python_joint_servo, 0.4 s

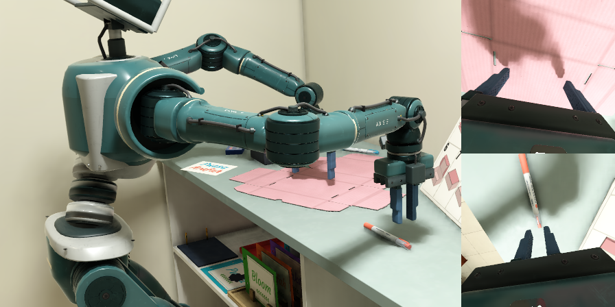R joints 82 71 -85 90 88 -88 -70, 458 -433 870, -1 0 -100, 100 -1 -1, 23. L joints 103 7 -126 70 117 -64 73, 535 43 837, 0 0 -100, 36 -93 0, 110. Torso joints 332. Base. Camera -323 -1408 1338, 38 89 -25, 91 -41 -8
right.servo_j([1.439, 1.233, -1.492, 1.577, 1.530, -1.531, -1.216])
right.gripper.move(0.023)
left.servo_j([1.803, 0.119, -2.194, 1.216, 2.037, -1.125, 1.283])
left.gripper.move(0.110)
torso.move(0.332)
base.move(0.000, 0.000, 0.000)

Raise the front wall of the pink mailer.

left.servo_j([1.785, 0.116, -2.197, 1.210, 2.026, -1.112, 1.286])
